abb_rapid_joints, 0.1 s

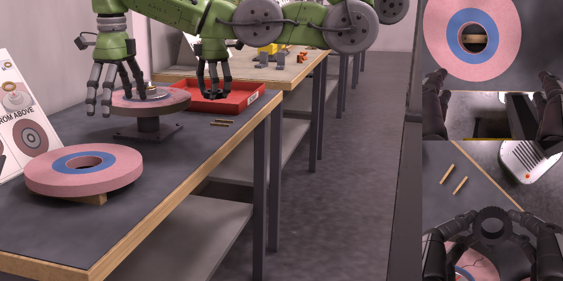R joints -25 -25 81 58 116 153 6, 428 -36 129, 0 -1 -100, -71 71 0, 41, tips 19 -28 146, 18 28 146, -18 28 146, -18 -28 146. L joints 15 -9 90 31 121 147 -164, 510 311 181, 0 0 -100, 0 -100 0, 126, tips 18 74 147, 18 -74 147, -18 -74 147, -18 74 147. Torso joints 767. Base. Camera -55 1180 439, 36 -88 -33, -93 -37 -2
T_ROB_R: MoveAbsJ [-25.1,-24.9,81.4,57.8,115.8,152.6,5.9], vmax, fine, tool0;
T_ROB_R: g_MoveTo 40.6;
T_ROB_R: Set_thumb [19.0,-28.5,146.1];
T_ROB_R: Set_index [18.4,28.1,146.0];
T_ROB_R: Set_middle [-18.4,28.1,146.2];
T_ROB_R: Set_ring [-18.4,-28.5,145.8];
T_ROB_L: MoveAbsJ [14.9,-8.5,90.5,30.7,120.5,147.3,-164.4], vmax, fine, tool0;
T_ROB_L: g_MoveTo 126.1;
T_ROB_L: Set_thumb [18.4,74.0,146.6];
T_ROB_L: Set_index [18.4,-74.1,146.5];
T_ROB_L: Set_middle [-18.4,-74.1,146.5];
T_ROB_L: Set_ring [-18.4,74.1,146.5];
Set_torso [767.1];
Set_base [0.0,0.0,0.0];

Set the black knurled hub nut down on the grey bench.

T_ROB_R: MoveAbsJ [-25.1,-24.4,78.7,58.8,118.3,149.6,18.4], vmax, fine, tool0;
T_ROB_R: g_MoveTo 25.6;
T_ROB_R: Set_thumb [18.3,-2.8,136.5];
T_ROB_R: Set_index [20.4,-7.9,131.0];
T_ROB_R: Set_middle [-16.4,-7.9,130.2];
T_ROB_R: Set_ring [-16.4,6.5,130.8];
T_ROB_L: MoveAbsJ [14.9,-8.5,90.6,30.6,120.5,147.4,-164.5], vmax, fine, tool0;
Set_base [0.1,0.1,0.0];
